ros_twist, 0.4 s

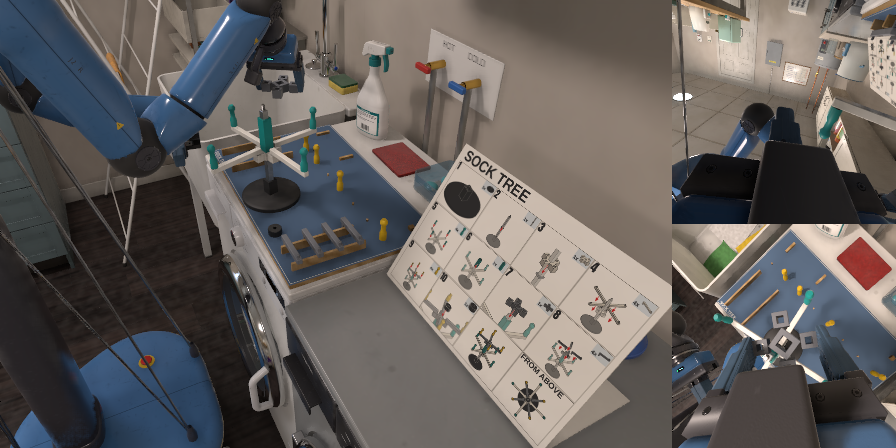R 522 -14 1144, 28 44 -85, 84 -54 -1, 77. L 290 -7 1018, -18 -98 0, 98 -18 0, 0. Base. Camera 174 -983 1570, 35 71 -62, 90 -44 0

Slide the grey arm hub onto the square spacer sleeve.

right_twist: {linear: {x: -0.092, y: 0.002, z: -0.019}, angular: {x: -0.06, y: -0.02, z: 0.09}}
right_gripper: {position: 0.067}
left_twist: {linear: {x: 0.000, y: 0.000, z: 0.000}, angular: {x: 0.00, y: 0.00, z: 0.00}}
left_gripper: {position: 0.000}
cmd_vel: {linear: {x: 0.000, y: 0.000}, angular: {z: 0.000}}
